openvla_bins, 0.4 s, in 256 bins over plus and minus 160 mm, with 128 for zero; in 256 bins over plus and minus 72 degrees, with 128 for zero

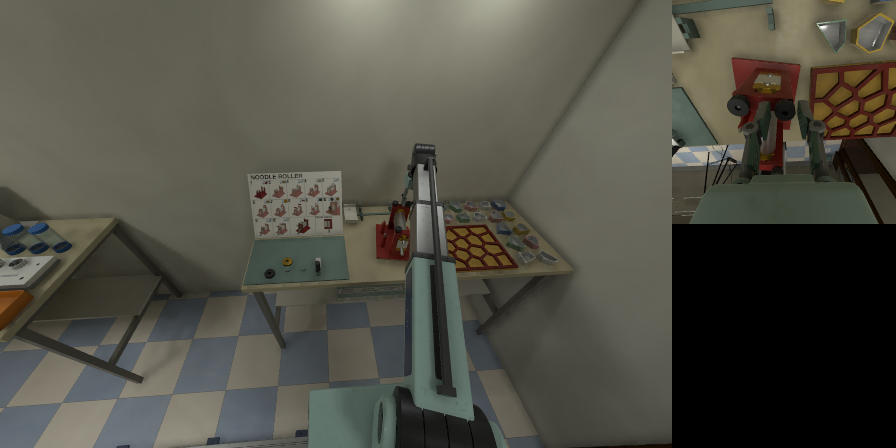R 320 -95 985, 0 72 69, 100 -1 2, 35. Base. Camera 791, 0 -72 -69

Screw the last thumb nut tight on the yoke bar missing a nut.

128 128 128 128 112 113 93 128 128 128
